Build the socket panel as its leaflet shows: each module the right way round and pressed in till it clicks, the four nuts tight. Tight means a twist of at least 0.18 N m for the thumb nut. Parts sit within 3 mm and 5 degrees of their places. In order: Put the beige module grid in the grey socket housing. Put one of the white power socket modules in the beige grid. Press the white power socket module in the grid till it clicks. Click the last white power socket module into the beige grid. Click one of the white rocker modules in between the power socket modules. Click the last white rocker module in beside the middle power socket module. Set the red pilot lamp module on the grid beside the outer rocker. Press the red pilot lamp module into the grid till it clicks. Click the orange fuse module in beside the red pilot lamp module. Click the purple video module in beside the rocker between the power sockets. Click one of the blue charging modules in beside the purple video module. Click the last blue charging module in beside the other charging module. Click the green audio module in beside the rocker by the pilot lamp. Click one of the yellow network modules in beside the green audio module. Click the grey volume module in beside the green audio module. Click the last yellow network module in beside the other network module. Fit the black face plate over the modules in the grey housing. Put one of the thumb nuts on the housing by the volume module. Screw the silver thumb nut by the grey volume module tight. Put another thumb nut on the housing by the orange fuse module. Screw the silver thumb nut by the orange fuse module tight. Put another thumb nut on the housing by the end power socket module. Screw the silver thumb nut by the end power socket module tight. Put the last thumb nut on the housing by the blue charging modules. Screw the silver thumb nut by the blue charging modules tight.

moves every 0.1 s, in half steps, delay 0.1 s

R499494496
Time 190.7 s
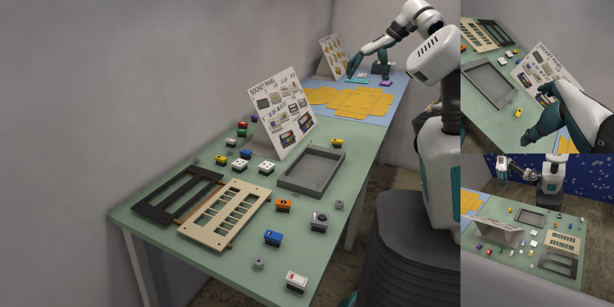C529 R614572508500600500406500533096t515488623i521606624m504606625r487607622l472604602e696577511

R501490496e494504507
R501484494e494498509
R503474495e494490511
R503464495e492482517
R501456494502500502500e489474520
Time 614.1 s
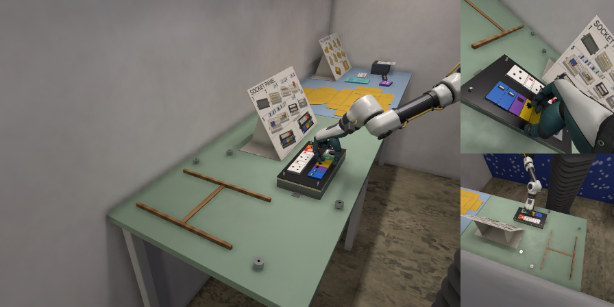C529 R573634475499600500417499555031t515508624i523557625m506550625r490540566l479539559e670559456

Rt500511500i500495500
Rt500511500i500496500
Rt500510500i500497500
Rt500509500
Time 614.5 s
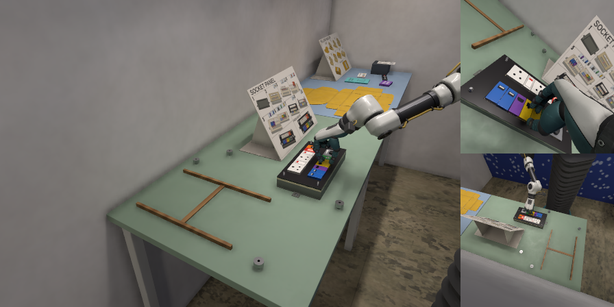C529 R573634475499600500417499555015t515521625i524552626m506550625r490540566l479539559e670559456

Rt499508500
Rt500506499i500498499m500499499
Rt500510498i499496499m500497499r500501498l500501499
Rt501510497i499496498m500496498r500500497l501500497
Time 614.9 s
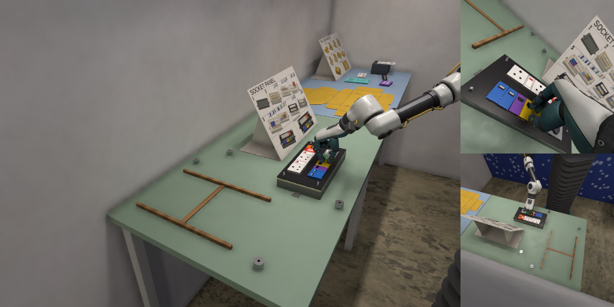C529 R573634475499600500417499555006t515529624i524550625m506550625r490540566l479539559e670559456

Rl501500497
Rt500504499r500500497l501500497
Rr500500497l500500497
Rt499500502i501503502m500504502r499500504l499500504
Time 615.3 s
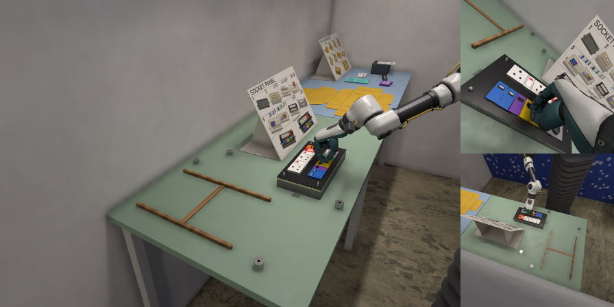C529 R573634475499600500417499555000t516536622i523547624m506547623r491540562l479539556e670559456

hold
Rt500502502l500500504
Rt500504501
Rt500506500
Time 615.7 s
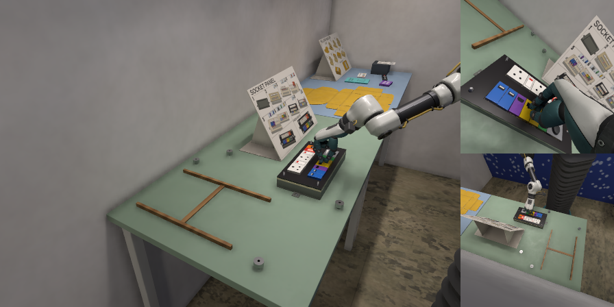C529 R573634475499600500416499555000t515537625i524550626m506550625r490540566l478539560e670559456

R500490500t500503499m500499500
R498480500t501509497i499497498m500496498r500500499l500500499
R498472498t502515494i498493497m499493496r500500497l500500498
R501472496t504529486i496487493m498487492l501500497
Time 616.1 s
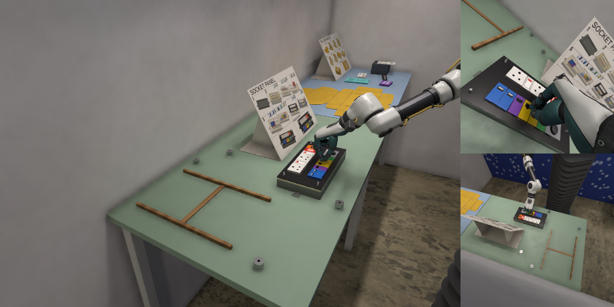C529 R573632475499600500417499555000t515540624i523548625m507549625r490540566l478539559e670557458

R501472496t504529486i496488494r500500497l501501497
R500474498i497490494r500500497
Rt503523490i497493496m498491495r500500497l501501498
Rt503520491i496495497m498492496r500500497l500500498
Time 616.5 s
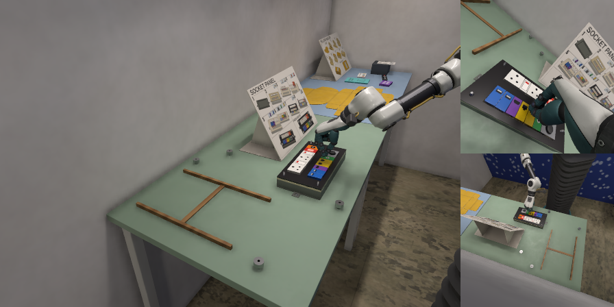C529 R573627475499600500417499555000t515543623i524547624m507548624r490540562l479540556e670550462

Rt503526487i496489494m498489493r500501497l500500498
Rr500501497l500500498
Rl500501498
Rt503518491i495493497m501493496
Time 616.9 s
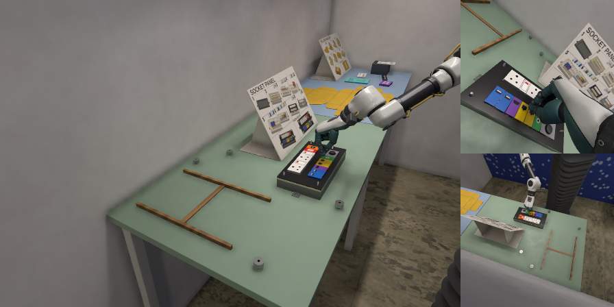C529 R573627475499600500417499555000t516552620i525546623m504545622r490541558l478540553e669549463

Rt500498501i498508503m500493492l500500499
Rt499475508i497533506m500492476r500500502l501499501
Rt497451508i495547503m500498463r500499504l501499503
Rt496436504i493551499m501502464l501499504
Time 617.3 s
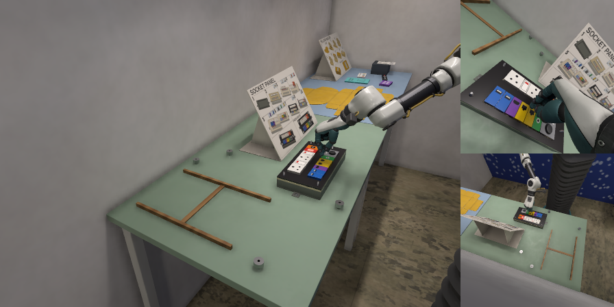C529 R573627475499600500417499555000t516549621i524562628m505537607r490541559l478540553e669549463

Rt497452499m501508477r500500506
Rt501475496i495515496r500501504
Rt503490498m501503497r500501503l500500502
Rr500500502
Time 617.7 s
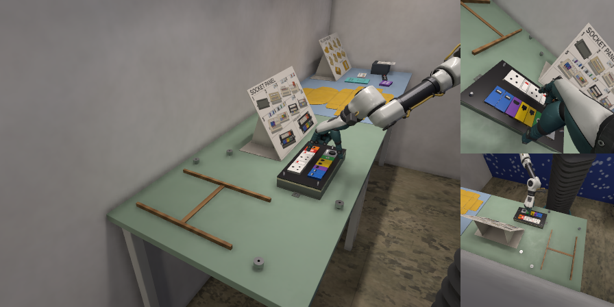C529 R573627475499600500417499555067t514491624i516604624m506543575r490540565l479539556e669549463

Rl500500502
Rl500500502
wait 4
R498498483502496500500t500515501i500483502
R497498467502492500500t500516501i500482502
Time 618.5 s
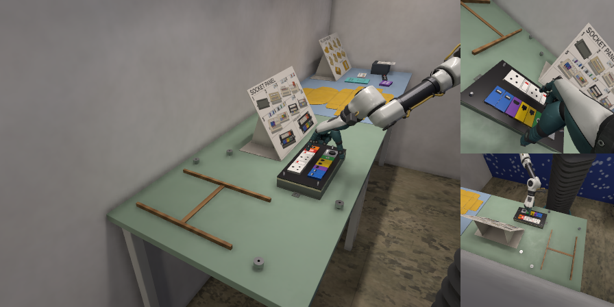C529 R573627475499600500417499555071t515488623i515606624m507544575r490540566l479539559e669549463

R497498448502486500500t500514501i500485501
R498498436502484500500t500512500i500489500
R496500423503482503500t500513500i500489500
R497500413503482503500t500513500i500489500
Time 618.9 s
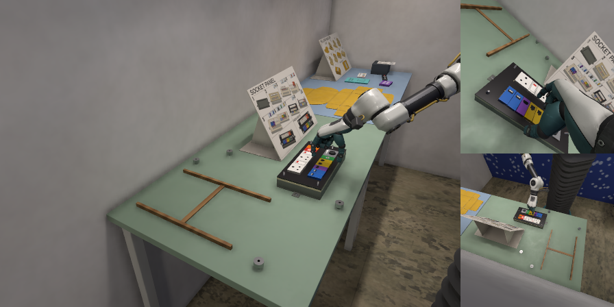C529 R573627466499600502412498548044t515506625i515586626m507544575r490540566l479539559e672554459

R497498403503480503500t500503500i500498500
R497494401501482504500t500511498i501489498m500500498r500500498l500500499
R498496405499484504500t500502500i500497500m499500500r500500499l501500500
R499498412500488502500t500503500r499500500l500500501
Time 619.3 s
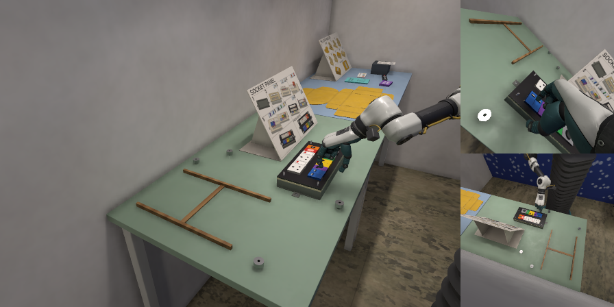C529 R572627449496600504407495537028t515517624i515576625m507544574r490540566l479539559e676568446

R501502422498492500500t500507499i500492499m500500499r500500499l500500499
R503506433497496497500t499500500i500501500m501500500r500500501l500500501
R505518448495498495500t500498500m500500501
R507528461495502493500t500496501m500500501l500500501
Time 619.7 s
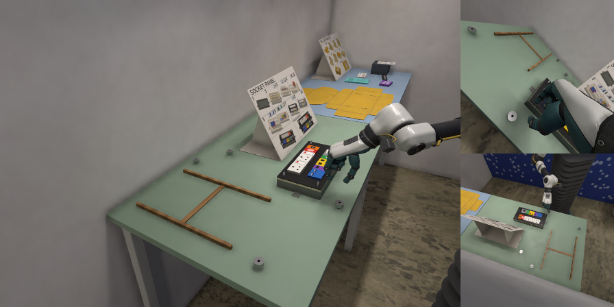C529 R573628434496600502405495531017t515524624i515569625m506543573r490540565l479539559e678579430

R505536479497502493500
R500536490
R499530496
R500522498
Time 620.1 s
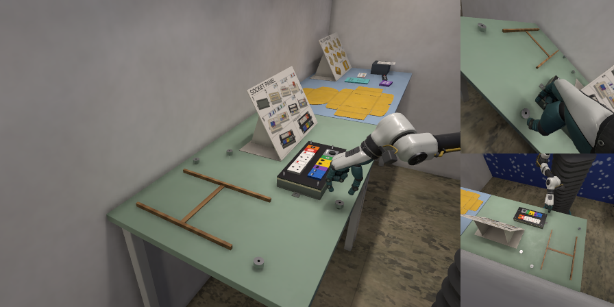C529 R574634429499600500405499532024t515520625i515574625m506543574r490540566l479539560e677584421

R500510498
hold
hold
R498510498
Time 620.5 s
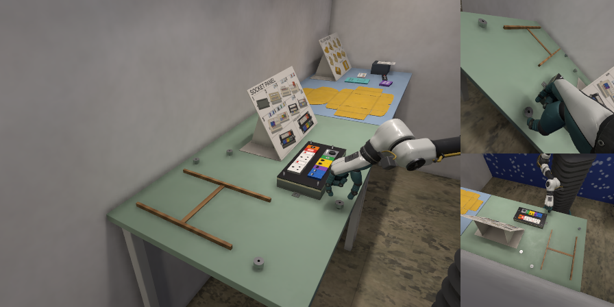C529 R574637429499600500405499532024t515520625i515574625m506543574r490540566l479539560e677584419

R498522500
R498528500
R498526500498502500500
R498524498
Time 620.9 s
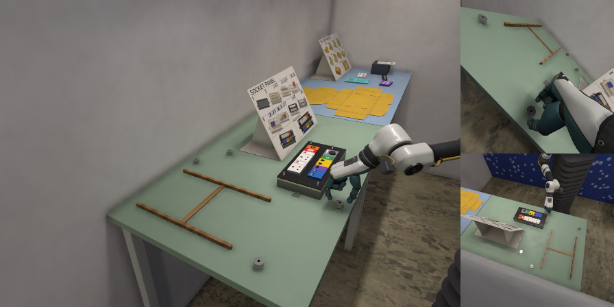C529 R574642429499600500405499532024t515520625i515574625m506543574r490540566l479539560e677585418

R500522498
R500516498
R500512500
hold
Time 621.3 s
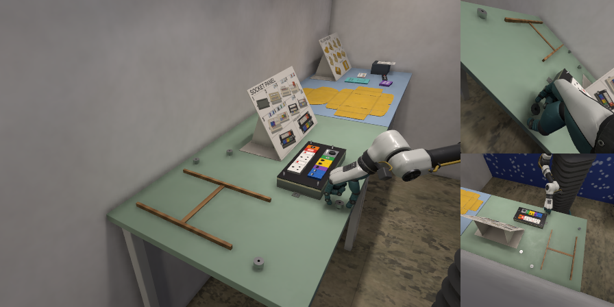C529 R574646429500600499406500533024t515520625i515574625m506543574r490540566l479539560e676585416

hold
hold
Rt500507500i500495500
hold
Rt500506500i500495500
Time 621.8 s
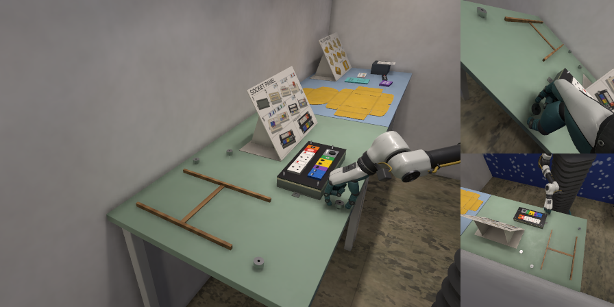C529 R574646429499600499406500533020t515523625i515572625m506543574r490540566l479539560e676586416

Rt500505500i500495500
Rt500505500i500495500
Rt500505500i500495500
Rt500502500i500495500
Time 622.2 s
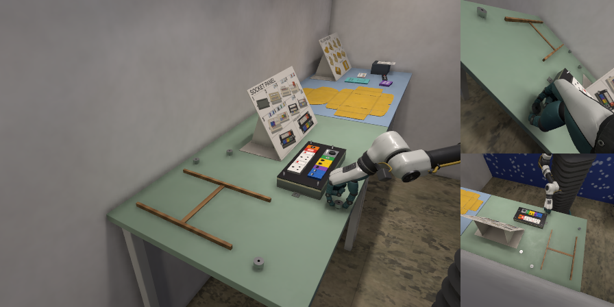C529 R574646429499600499406500533011t515529625i515566626m506543574r490540566l479539560e676586416

R498498498t500506498i500494498r500500499l500500499
Rt501517494i502483494m500500497r500500497l500500497
Rt503528489i505474489l501500497
Rt503529488i505473488m500500497r500500497
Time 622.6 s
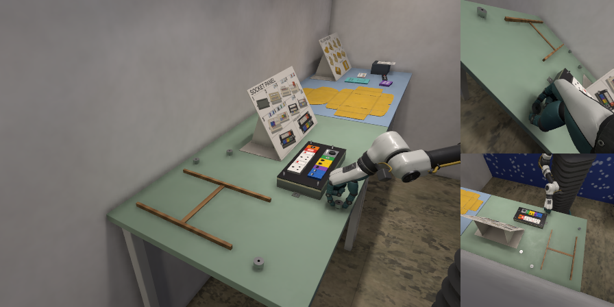C529 R574647429500600499406500533008t515530624i515564625m507544573r490540564l478539558e676586416

Ri502472488m500500497r500500497l501501497
Rt507527489m500500497
Rm500500497r500500497
Rt509527489m500500497r500500497l500500498
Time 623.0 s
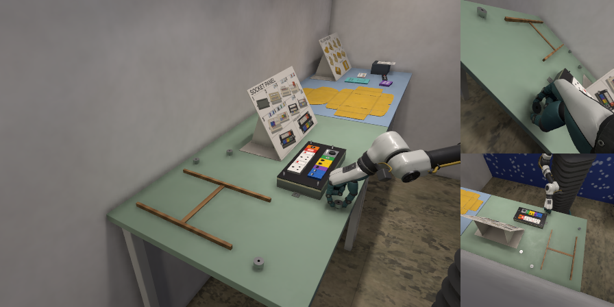C529 R574647429499600499406500533007t513532624i519564625m507544569r490540561l479540555e676586416

hold
Rm500500497r500501497l500500498
hold
R500490498m500500497l500501498
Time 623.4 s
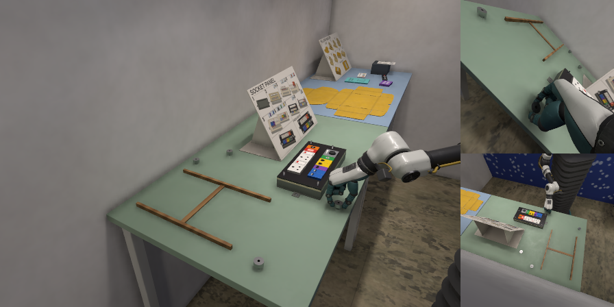C529 R574647429499600499406500533007t517531624i518564625m507544566r490540558l479540553e676586416

R500476498
R500458498m500501498r500501499
R498442498
R500432502
